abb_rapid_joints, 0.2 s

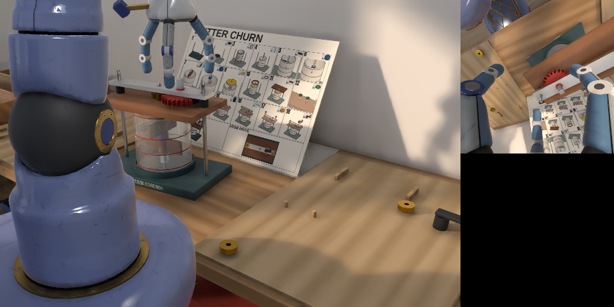R joints -24 9 4 107 -1 64 -8, 412 184 252, 1 0 -100, 80 60 1, 118, tips 0 -68 148, 57 33 148, -57 33 149. Torso joints 584. Base. Camera -228 -477 475, 71 59 -39, 64 -77 -1
MoveAbsJ [-23.6,8.9,4.4,106.9,-0.7,63.9,-8.4], vmax, fine, tool0;
g_MoveTo 117.9;
Set_thumb [0.0,-68.3,148.0];
Set_index [57.5,33.1,148.5];
Set_middle [-57.4,33.1,148.5];
Set_torso [583.7];
Set_base [0.0,0.0,0.0];

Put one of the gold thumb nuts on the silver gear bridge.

MoveAbsJ [-20.6,4.2,3.7,112.7,-0.3,63.2,-20.7], vmax, fine, tool0;
g_MoveTo 108.1;
Set_thumb [0.0,-60.3,147.0];
Set_index [52.5,30.1,146.5];
Set_middle [-52.5,30.1,146.5];
